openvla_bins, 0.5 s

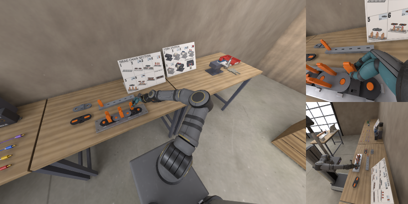R -165 23 799, -71 68 17, -30 -51 80, 7, tips 11 24 105, 17 40 105, 3 46 105. Base. Head -26 49. Camera 686, 0 -66 -75

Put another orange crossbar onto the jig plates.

129 132 132 126 129 135 0 128 128 128 128 128 128 128 128 128 128 128 128 128 128
